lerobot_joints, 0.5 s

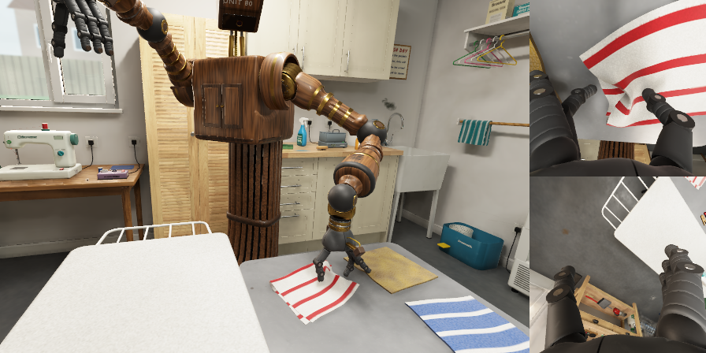R joints 111 -21 3 8 -112 -67, 676 14 1334, 0 0 -100, 0 100 0, 126, tips 0 -75 145, 23 74 147, 0 74 147, -23 74 147. L joints -28 60 99 56 -67 145, 319 530 759, -1 1 -100, 73 -68 -1, 67, tips 0 46 144, 23 -98 133, 0 -39 147, -23 -97 134. Torso joints 806. Camera 1037 668 1220, -86 -45 -24, -47 88 3
{"right_j1.pos": 110.9, "right_j2.pos": -20.9, "right_j3.pos": 2.9, "right_j4.pos": 7.9, "right_j5.pos": -112.3, "right_j6.pos": -67.3, "right_grip.pos": 100, "right_thumb_x.pos": 0.0, "right_thumb_y.pos": -75.3, "right_thumb_z.pos": 145.1, "right_index_x.pos": 23.0, "right_index_y.pos": 73.6, "right_index_z.pos": 146.7, "right_middle_x.pos": 0.0, "right_middle_y.pos": 73.6, "right_middle_z.pos": 146.7, "right_ring_x.pos": -23.0, "right_ring_y.pos": 73.6, "right_ring_z.pos": 146.7, "left_j1.pos": -28.0, "left_j2.pos": 59.8, "left_j3.pos": 98.7, "left_j4.pos": 56.0, "left_j5.pos": -67.0, "left_j6.pos": 145.4, "left_grip.pos": 54, "left_thumb_x.pos": 0.0, "left_thumb_y.pos": 46.2, "left_thumb_z.pos": 144.4, "left_index_x.pos": 23.0, "left_index_y.pos": -98.4, "left_index_z.pos": 132.9, "left_middle_x.pos": 0.0, "left_middle_y.pos": -38.9, "left_middle_z.pos": 146.7, "left_ring_x.pos": -23.0, "left_ring_y.pos": -97.5, "left_ring_z.pos": 133.7, "t1.pos": 805.6}

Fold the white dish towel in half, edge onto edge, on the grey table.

{"right_j1.pos": 110.4, "right_j2.pos": -21.0, "right_j3.pos": 3.7, "right_j4.pos": 7.8, "right_j5.pos": -112.7, "right_j6.pos": -67.2, "right_grip.pos": 100, "right_thumb_x.pos": 0.0, "right_thumb_y.pos": -75.3, "right_thumb_z.pos": 145.1, "right_index_x.pos": 23.0, "right_index_y.pos": 73.6, "right_index_z.pos": 146.8, "right_middle_x.pos": 0.0, "right_middle_y.pos": 73.6, "right_middle_z.pos": 146.8, "right_ring_x.pos": -23.0, "right_ring_y.pos": 73.6, "right_ring_z.pos": 146.8, "left_j1.pos": -27.4, "left_j2.pos": 58.8, "left_j3.pos": 98.3, "left_j4.pos": 55.3, "left_j5.pos": -67.6, "left_j6.pos": 145.0, "left_grip.pos": 49, "left_thumb_x.pos": 0.0, "left_thumb_y.pos": 40.3, "left_thumb_z.pos": 144.9, "left_index_x.pos": 23.0, "left_index_y.pos": -99.3, "left_index_z.pos": 131.8, "left_middle_x.pos": 0.0, "left_middle_y.pos": -39.7, "left_middle_z.pos": 146.6, "left_ring_x.pos": -23.0, "left_ring_y.pos": -102.3, "left_ring_z.pos": 129.2, "t1.pos": 805.6}
